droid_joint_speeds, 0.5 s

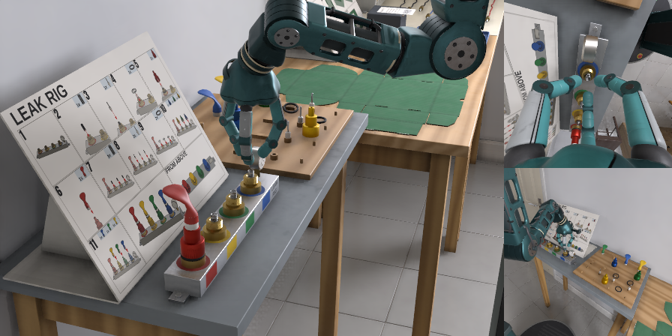R joints -16 -4 112 -29 -81 -134, 402 34 91, 0 0 -100, -84 54 0, 24, tips 0 -21 152, 18 10 153, -17 10 153. Torso joints 842. Base. Camera 262 1167 605, 11 -90 -43, -99 -12 0

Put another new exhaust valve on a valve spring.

[0.00, 0.01, 0.05, 0.00, -0.05, -0.03, 0.84, 0.000, 0.000, 0.000, 0.000, 0.000, 0.000, 0.000, 0.000, 0.000, 0.000, 0.000, 0.000, 0.000]
